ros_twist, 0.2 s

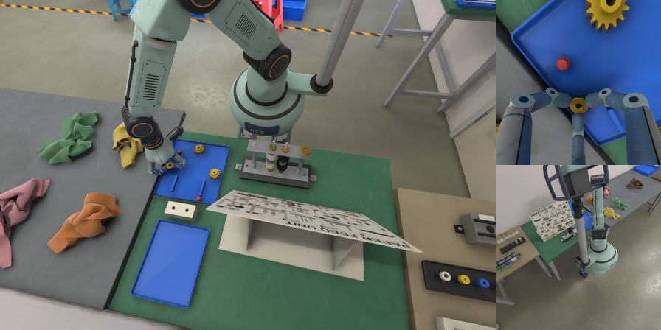R 298 -290 773, 0 0 -100, 87 49 0, 24, tips 0 -20 132, 17 10 133, -17 10 133. Base. Camera 626 71 1484, -47 -11 -88, -18 98 -3

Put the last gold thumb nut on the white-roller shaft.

twist: {linear: {x: 0.000, y: 0.000, z: 0.000}, angular: {x: 0.00, y: 0.00, z: 0.00}}
gripper: {position: 0.023}
thumb: {thumb_x: 0.000, thumb_y: 0.016, thumb_z: 0.003}
index: {index_x: 0.007, index_y: 0.007, index_z: 0.002}
middle: {middle_x: -0.012, middle_y: 0.004, middle_z: 0.003}
cmd_vel: {linear: {x: 0.000, y: 0.000}, angular: {z: 0.00}}
